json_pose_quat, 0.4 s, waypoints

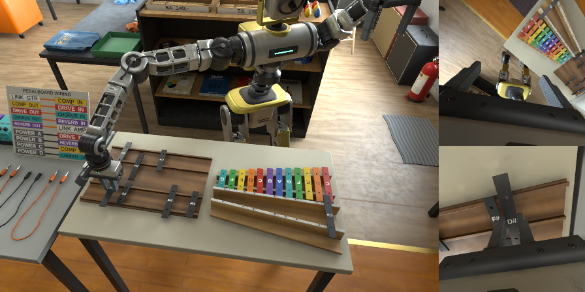R 248 -697 56, 0 0 -100, -49 -87 0, 21. L 385 121 537, 0 0 -100, 0 -100 0, 110. Base. Camera 944 -542 852, -67 24 -70, 34 94 0
{"right": {"position": [0.248, -0.697, 0.056], "rotation": [0.001, 0.968, -0.251, 0.000], "gripper": 0.021}, "left": {"position": [0.385, 0.121, 0.537], "rotation": [0.000, -1.000, -0.001, 0.000], "gripper": 0.110}, "base": [0.000, 0.000, 0.000]}

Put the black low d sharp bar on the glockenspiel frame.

{"right": {"position": [0.281, -0.637, 0.113], "rotation": [0.001, 0.968, -0.252, 0.000], "gripper": 0.000}, "left": {"position": [0.384, 0.122, 0.537], "rotation": [0.000, -1.000, 0.000, 0.000]}}
